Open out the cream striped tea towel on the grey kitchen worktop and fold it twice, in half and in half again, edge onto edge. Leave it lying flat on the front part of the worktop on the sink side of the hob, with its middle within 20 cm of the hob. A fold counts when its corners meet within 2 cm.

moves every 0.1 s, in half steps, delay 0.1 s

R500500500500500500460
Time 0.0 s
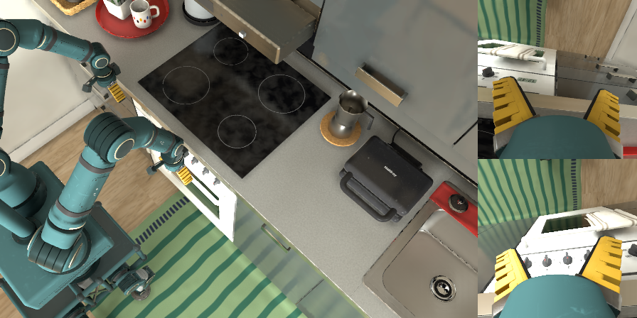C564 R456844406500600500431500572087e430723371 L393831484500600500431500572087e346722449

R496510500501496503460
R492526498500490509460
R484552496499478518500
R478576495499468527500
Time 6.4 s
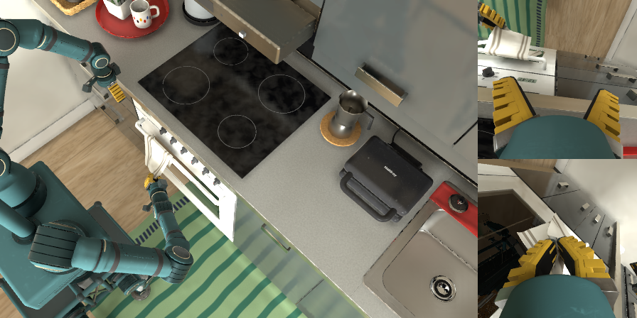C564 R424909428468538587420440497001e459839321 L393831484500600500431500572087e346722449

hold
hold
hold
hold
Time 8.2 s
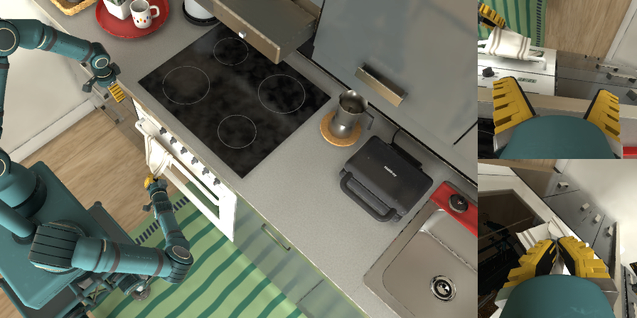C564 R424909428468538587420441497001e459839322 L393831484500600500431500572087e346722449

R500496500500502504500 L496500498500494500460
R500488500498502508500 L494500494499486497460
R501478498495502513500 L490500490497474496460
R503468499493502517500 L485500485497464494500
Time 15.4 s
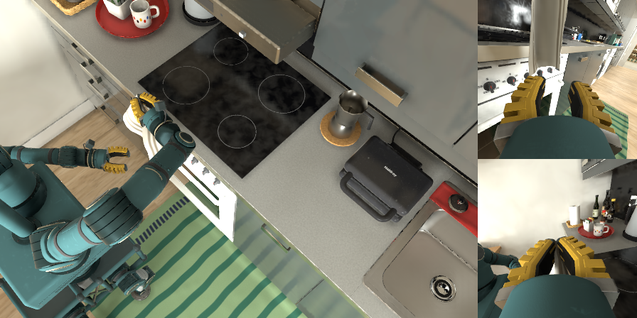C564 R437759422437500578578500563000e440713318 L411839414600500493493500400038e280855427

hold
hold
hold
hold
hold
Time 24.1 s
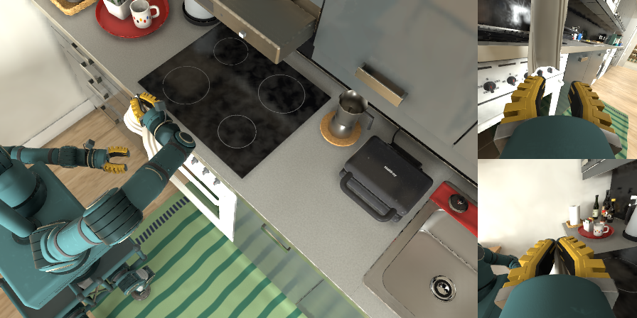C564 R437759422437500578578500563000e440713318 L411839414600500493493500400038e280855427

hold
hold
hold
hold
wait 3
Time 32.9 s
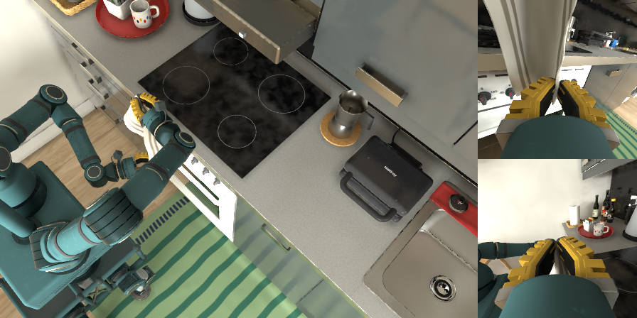C564 R437759422437500578578500563000e441713318 L436837411596500527527500404000e342826467

L500496500
hold
hold
hold
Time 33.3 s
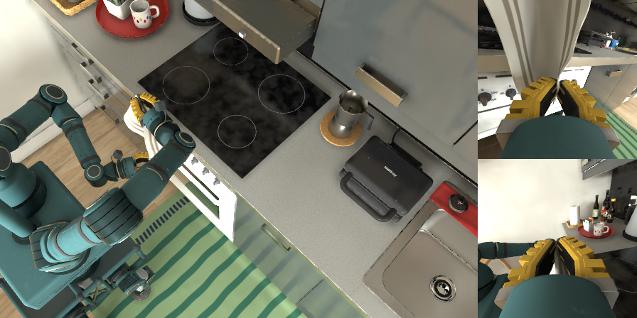C564 R437759422437500578578500563000e441713318 L436837411596500527527500404000e342825467

hold
hold
hold
hold
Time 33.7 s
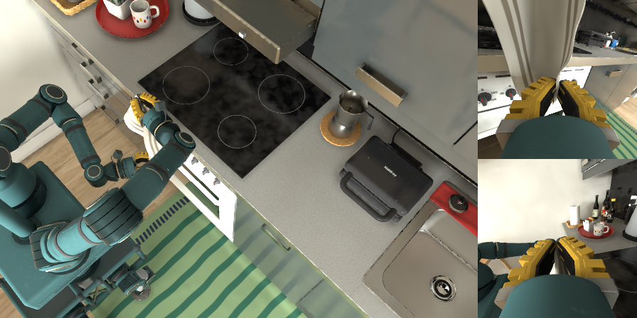C564 R437759422437500578578500563000e441713318 L436837411596500527527500404000e342825467

hold
hold
hold
hold
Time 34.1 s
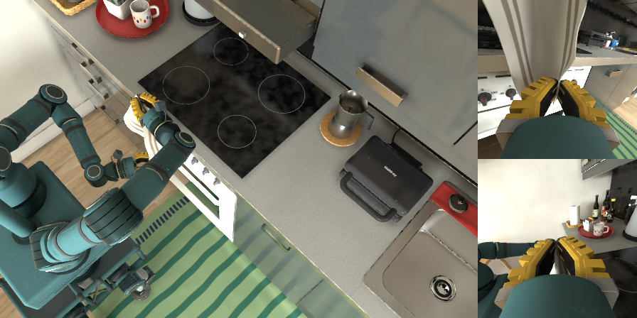C564 R437759422437500578578500563000e441713318 L436837411596500527527500404000e342825467

hold
hold
hold
hold
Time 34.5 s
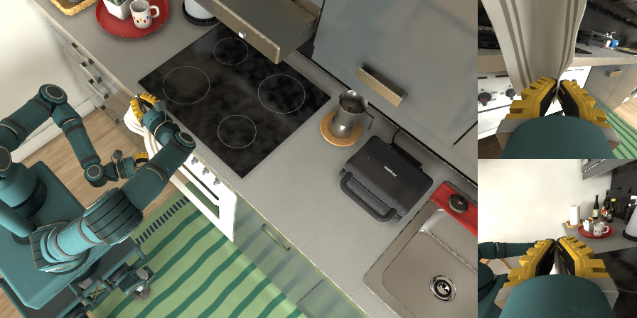C564 R437759422437500578578500563000e441713318 L436837411596500527527500404000e342825467

hold
hold
hold
hold
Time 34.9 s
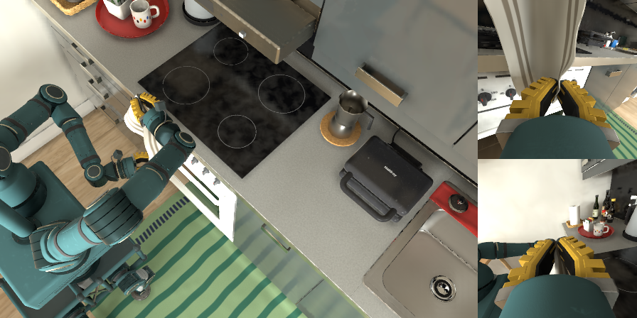C564 R437759422437500578578500563000e441713318 L436837411596500527527500404000e342825467

hold
hold
hold
hold
hold
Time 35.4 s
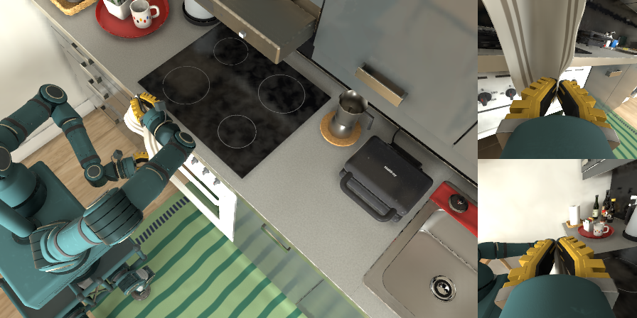C564 R437759422437500578578500563000e441713318 L436837411596500527527500404000e342825467

hold
hold
hold
R510502490499504502500 L502496501502504501500
R523504478495510504500 L504492500505512503500
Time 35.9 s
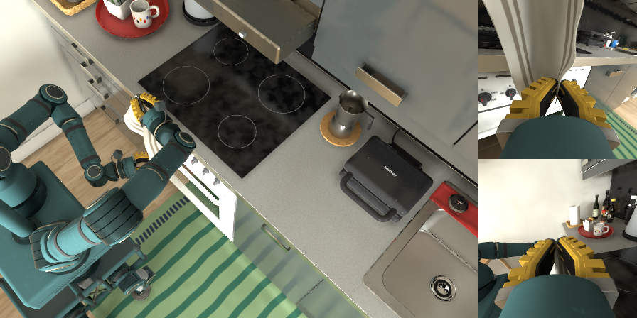C564 R437759422437500578578500563000e441713318 L436837411596500527527500404000e342825467

R541508461493516510500 L510486499512524504500
R556510446489520512500 L513484498515534506500
R568514437485524515500 L515480497516540509500
R572512434485526515500 L515478497518542509500
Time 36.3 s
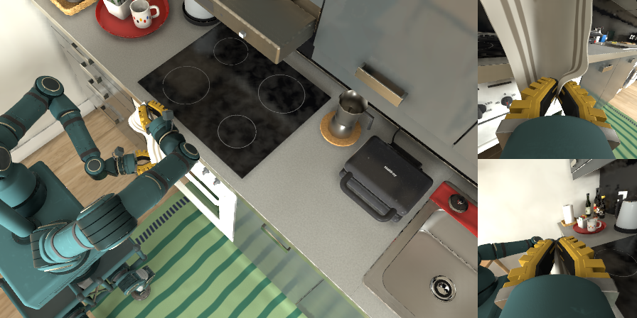C564 R445761415445501584584508554000e438711314 L438834411599502513513507401000e341816472

R573512432485528515500 L515478497518544509500
R573514432485528515500 L517478498518544509500
R573514432484528517500 L517478498519544510500
R573514432486528517500 L517476498518544509500e494424508
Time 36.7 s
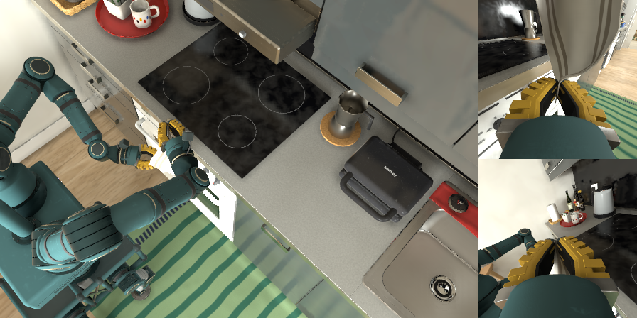C564 R460763401462506592591522536000e432708308 L441830411598508483482519404000e339797477

R574514431485528515500 L517476498518544509500
R573514432485528515500 L517478498519542508500
R572514434486528517500 L518478496520540509500
R572516434489530521500 L522476493522536510500
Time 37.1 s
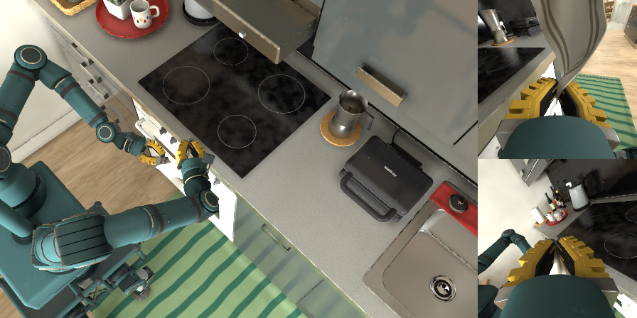C564 R475766387480512597593535515000e429707304 L444825410588518457453529417000e338785477

R568518437492532523500 L529474484526526512500
R567518438496534525500 L536472476529518509500
R568520441499536527500 L542470473532512508500
R564522444500536530500 L542472473532508508500
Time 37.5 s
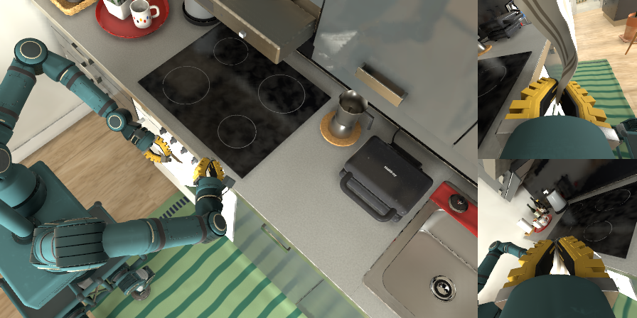C564 R489770374500517599586550492000e429707302 L450820407576533445435539434000e346773475

R563522446500538530500 L544468474535506507500
R564520444500538530500 L543468471535506507500
R564520444500538530500 L543466471535506507500
R564520444500538530500 L545468472535506507500
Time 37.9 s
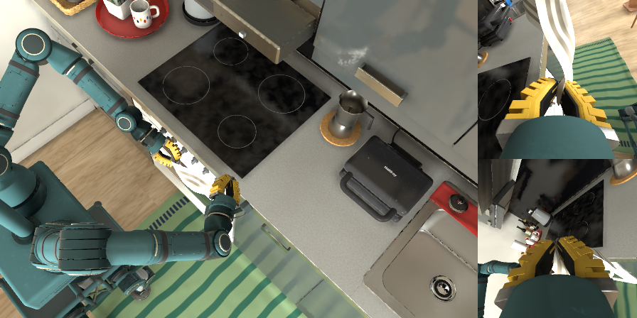C564 R502774362521519596569566472000e430709300 L459814401571550450430549448000e360748462

R564520444500538530500 L544468474535506507500
R565520442500538530500 L542468473535506507500
R564520444501538528500 L543468471533504506500
R562520445505538525500 L547470468531502505500
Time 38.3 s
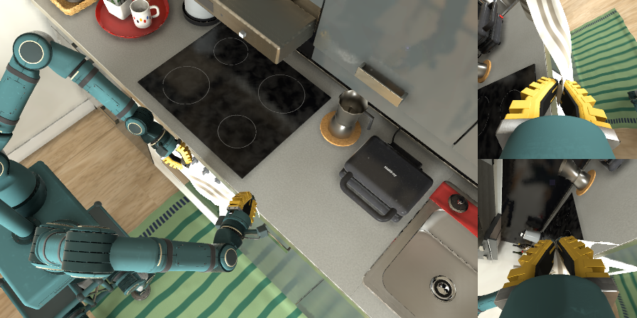C564 R516778351541526587544579456000e432710299 L468807396566564461425556465000e371730442

R562518445510538524500e513516489 L550472466529498502500
R563516446513540523500 L553472465527494501500
R563516446514540521500 L552474462523492499500
R563514446516540520500 L555472461522490496500
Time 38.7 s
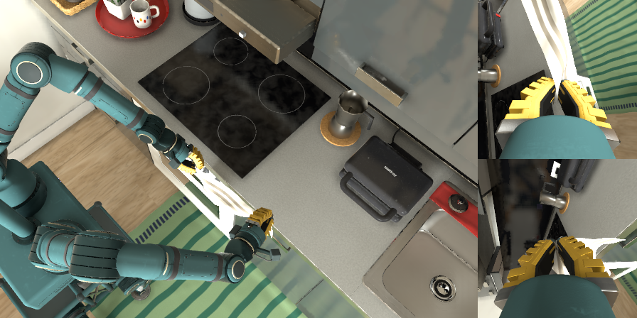C564 R529782339558530576517587453000e436714297 L478802389565572475424560476000e378721421

R563514446517540518500 L555476461522490496500e530490394
R563514446517540518500 L556474460522490496500e529500400
R562514447516540520500 L554476463522490496500e526510405
R563514446516540520500 L555476461522490496500e525516407
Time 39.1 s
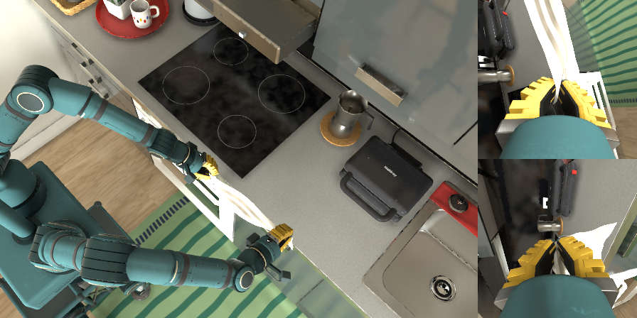C564 R542785328573531561492592463000e440717297 L489796381567573491427565481000e384719400

R560514448517538518500 L552476462522492496500
R555512452517536516500 L548478465521492495500
R542510464511528513500 L536484476515494497500
R529504475507520508500 L525490484510496499500
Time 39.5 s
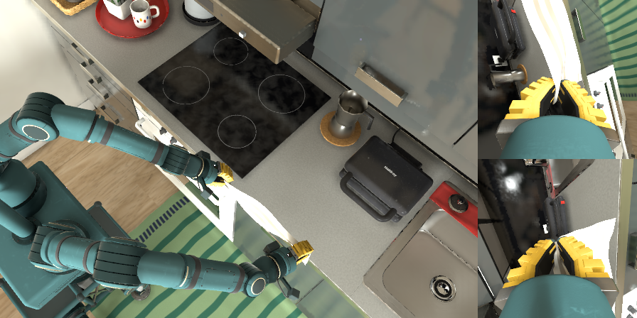C564 R555788317583535544471594479000e445722296 L500790373569572506429570487000e389723383

R513502489503510504500 L514496496
R504500497 L504500497503498499500
hold
hold
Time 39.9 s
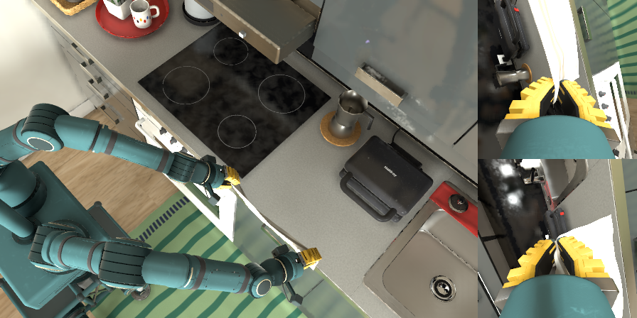C564 R558789314585537538466593485000e447723296 L504789371570571511430571489000e391725379

L502500501
hold
hold
hold
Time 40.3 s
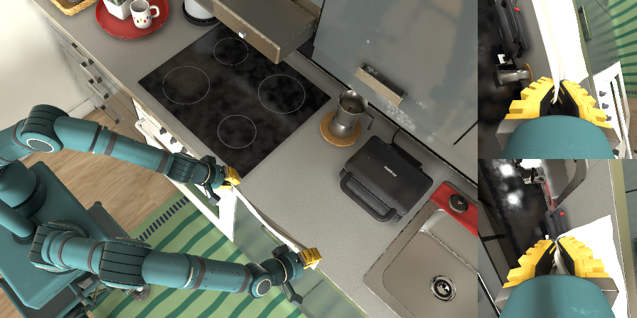C564 R558789314585537537466593485000e447723297 L504789371570571511430571489000e391725378

hold
hold
hold
hold
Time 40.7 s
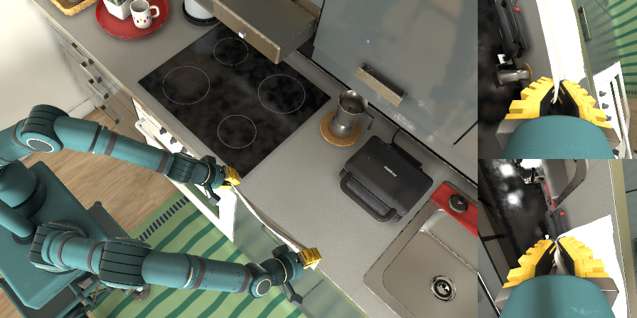C564 R558789314585537537466593485000e447723297 L504789371570571511430571489000e391725378

hold
hold
hold
hold
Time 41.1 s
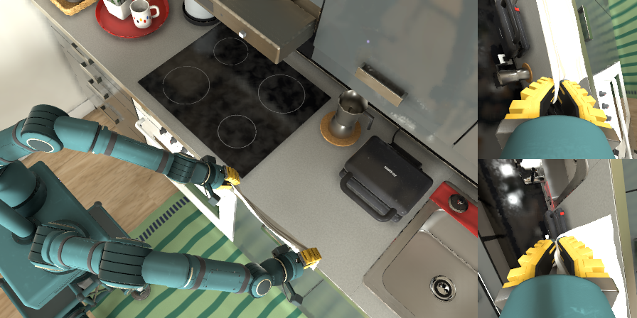C564 R558789314585537538466593485000e447723297 L504789371570571511430571489000e391725378

hold
hold
hold
hold
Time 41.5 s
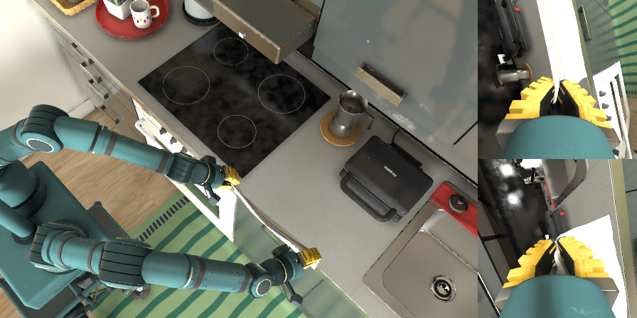C564 R558789314585537538466593485000e447723297 L504789371570571511430571489000e391725378

hold
hold
hold
hold
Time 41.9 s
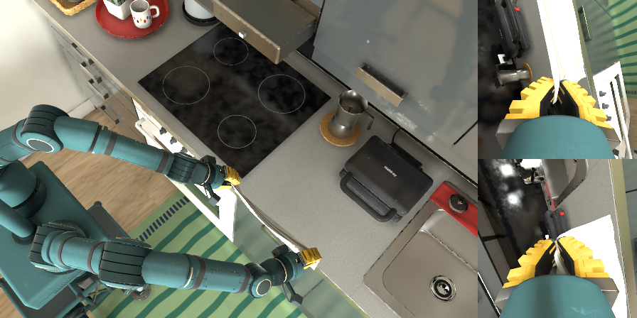C564 R558789314585537538466593485000e447723297 L504789371570571511430571489000e391725378

hold
hold
hold
hold
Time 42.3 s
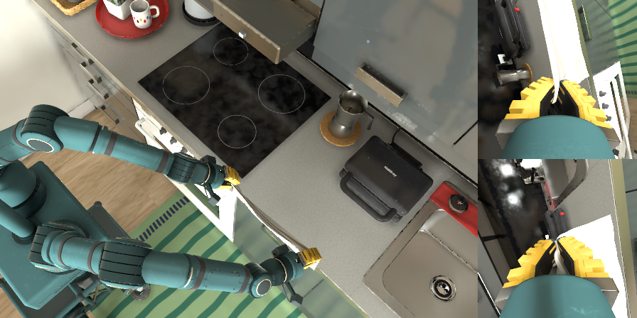C564 R558789314585537538466593485000e447723297 L504789371570571511430571489000e391725378

hold
hold
hold
hold
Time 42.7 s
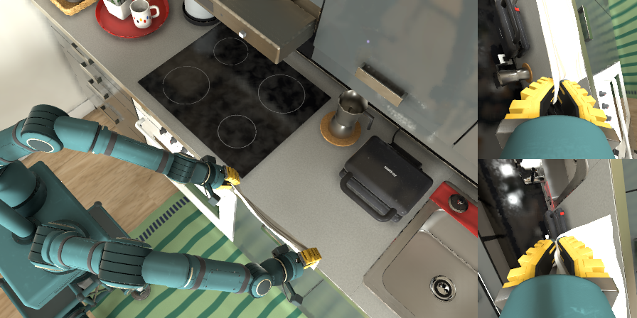C564 R558789314585537538466593485000e447723297 L504789371570571511430571489000e391725378

hold
hold
hold
hold
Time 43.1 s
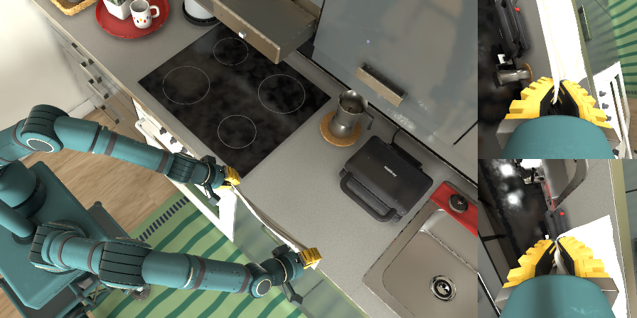C564 R558789314585537538466593485000e447723297 L504789371570571511430571489000e391725378

hold
hold
hold
hold
hold
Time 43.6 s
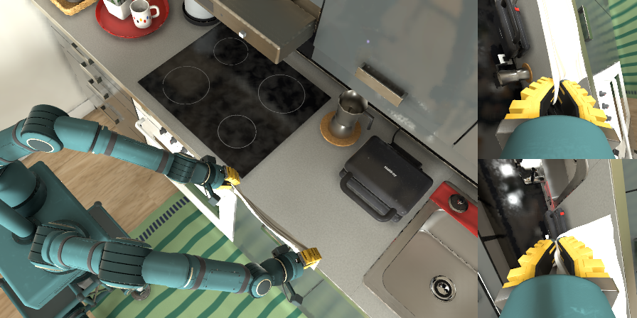C564 R558789314585537538466593485000e447723297 L504789371570571511430571489000e391725378

hold
hold
hold
hold
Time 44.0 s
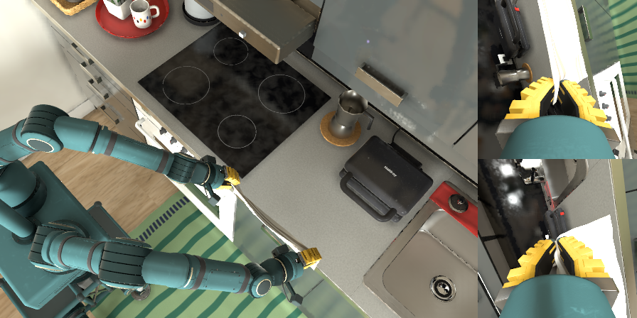C564 R558789314585537538466593485000e447723297 L504789371570571511430571489000e391725378

hold
hold
hold
hold
hold
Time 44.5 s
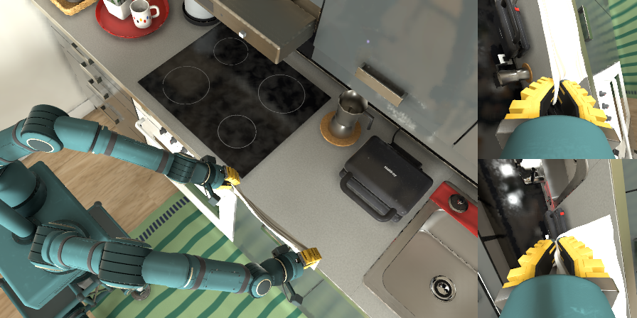C564 R558789314585537538466593485000e447723297 L504789371570571511430571489000e391725378

hold
hold
hold
hold
hold
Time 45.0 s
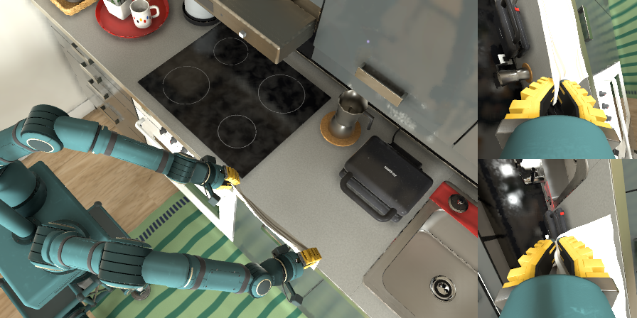C564 R558789314585537538466593485000e447723297 L504789371570571511430571489000e391725378

hold
hold
hold
hold
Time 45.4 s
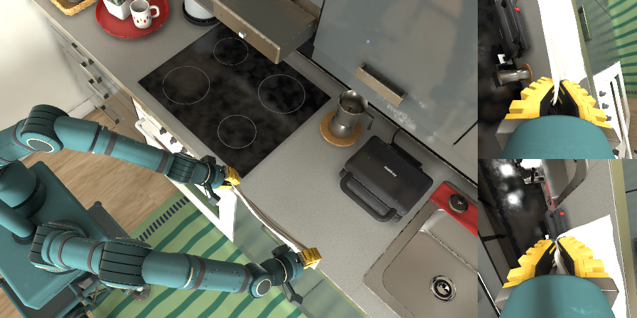C564 R558789314585537538466593485000e447723297 L504789371570571511430571489000e391725378

hold
hold
hold
hold
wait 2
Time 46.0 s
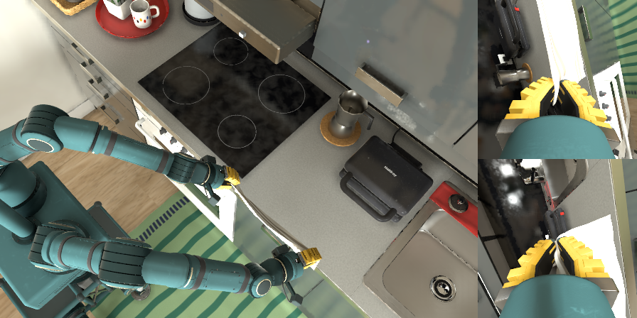C564 R558789314585537538466593485000e447723297 L504789371570571511430571489000e391725378

hold
hold
hold
hold
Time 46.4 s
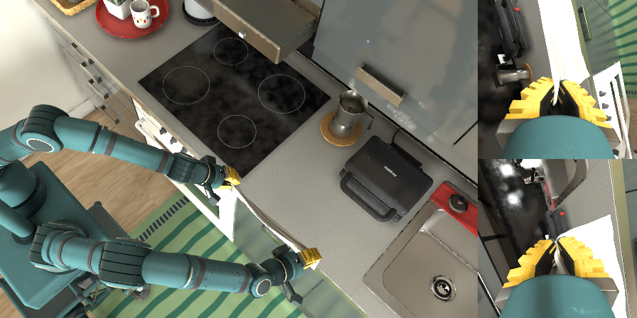C564 R558789314585537538466593485000e447723297 L504789371570571511430571489000e391725378

hold
Le497500485
Le495500472
Le496502466
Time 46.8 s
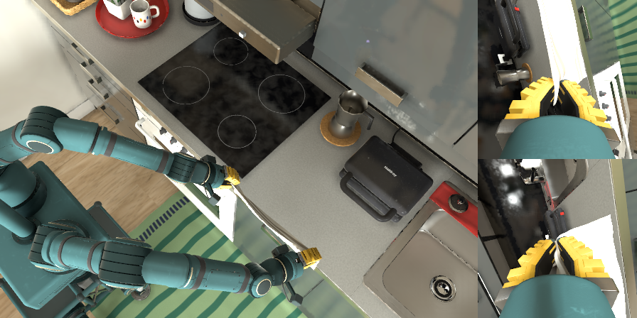C564 R558789314585537538466593485000e447723297 L504789371570571511430571489000e391725377

Le496502466
Le495504468
Le495504468
Le496506469
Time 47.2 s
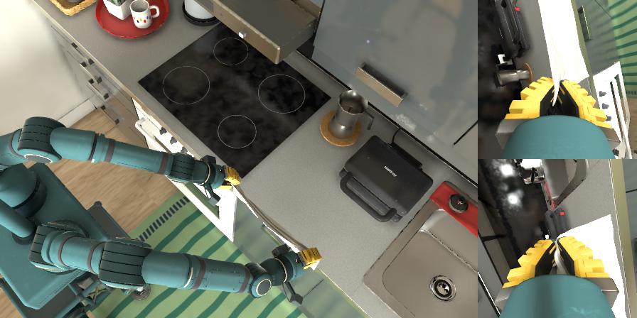C564 R558789314585537538466593485000e447723297 L504789371570571511430571489000e390726371

Le496506469
Le496508469
Le496510470
Le497510471
